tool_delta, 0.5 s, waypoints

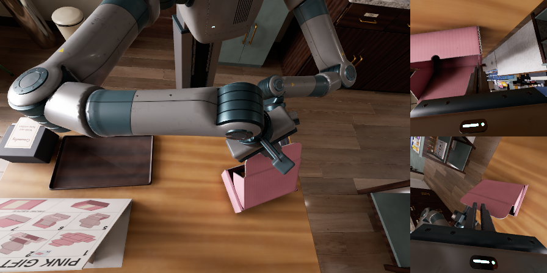R 229 434 174, 60 80 8, -74 58 -34, 12. L 342 574 195, 30 47 -83, 94 2 34, 2. Base. Camera 1482, 10 90 44, 99 -11 0

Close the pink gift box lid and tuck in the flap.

R475514519500505496500 L500500501500500500498
